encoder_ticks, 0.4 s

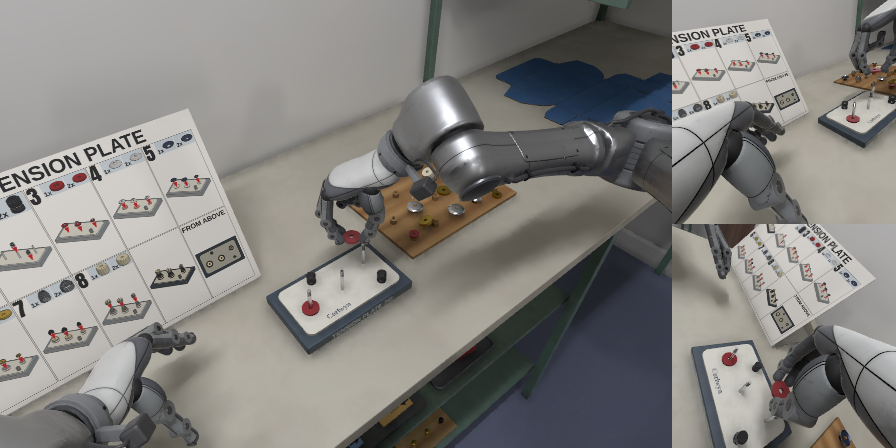R joints 45 61 -40 137 56 -78 43, 553 -176 119, 0 -1 -100, 84 54 0, 21, tips 15 32 134, 26 67 135, 7 70 135, -11 45 64. L joints 62 75 -72 117 -106 26 -134, 532 127 78, -6 -45 -89, -91 40 -14, 104, tips 9 10 133, 25 -112 135, 6 -113 135, -11 -113 131. Torso joints 680. Base. Camera 189 160 601, 56 -47 -68, -67 -74 -4
2556,2738,1592,3603,2680,1159,2540,21,15,32,134,26,67,135,7,70,135,-11,45,64,2755,2898,1233,3380,840,2346,526,104,9,10,133,25,-112,135,6,-113,135,-11,-113,131,680,0,0,2048

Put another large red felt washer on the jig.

2549,2680,1539,3612,2611,1147,2560,6,16,37,133,25,65,135,7,68,134,-11,45,64,2754,2899,1233,3381,840,2346,526,104,9,10,133,25,-112,135,6,-113,135,-11,-113,131,680,0,0,2048
